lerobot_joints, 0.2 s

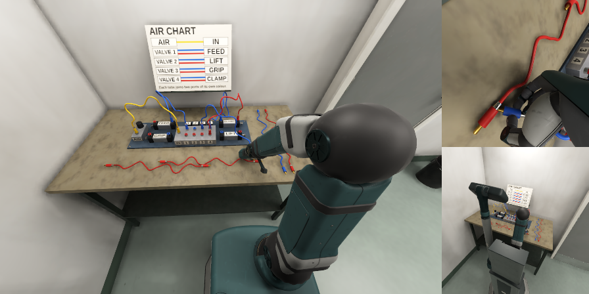R joints -5 8 138 -2 -86, 496 3 864, 48 -56 -67, 33 83 -45, 4, tips 18 31 106, 19 58 107, 6 43 74. Torso joints 524. Base. Head 0 49. Camera 18 172 1473, 66 0 -75, -1 -100 0
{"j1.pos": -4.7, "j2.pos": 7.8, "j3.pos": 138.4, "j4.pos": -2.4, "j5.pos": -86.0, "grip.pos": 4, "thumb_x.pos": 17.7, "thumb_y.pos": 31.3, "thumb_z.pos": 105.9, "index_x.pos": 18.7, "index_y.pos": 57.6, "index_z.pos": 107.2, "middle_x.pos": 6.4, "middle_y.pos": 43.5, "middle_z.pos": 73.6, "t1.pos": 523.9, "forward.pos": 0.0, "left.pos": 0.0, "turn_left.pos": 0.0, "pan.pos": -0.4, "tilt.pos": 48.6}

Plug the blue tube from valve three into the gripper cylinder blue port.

{"j1.pos": -4.7, "j2.pos": 7.8, "j3.pos": 138.4, "j4.pos": -2.4, "j5.pos": -86.0, "grip.pos": 0, "thumb_x.pos": 20.7, "thumb_y.pos": 53.3, "thumb_z.pos": 93.9, "index_x.pos": 22.7, "index_y.pos": 38.6, "index_z.pos": 94.2, "middle_x.pos": 6.4, "middle_y.pos": 43.5, "middle_z.pos": 70.8, "t1.pos": 523.9, "forward.pos": 0.0, "left.pos": 0.0, "turn_left.pos": 0.0, "pan.pos": -0.5, "tilt.pos": 48.6}
